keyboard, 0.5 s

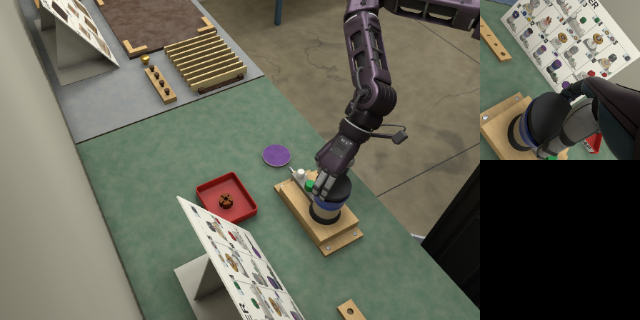R 200 713 511, 1 100 1, -72 1 -70, 71, tips 11 -3 105, 19 81 106, 5 80 105, -8 35 48, -18 34 43. Base. Camera 861, 0 78 63, 100 0 0

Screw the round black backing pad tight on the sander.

> d1 r1 s3 k1 e41 x15 ring -1 1 -1 little 0 1 0
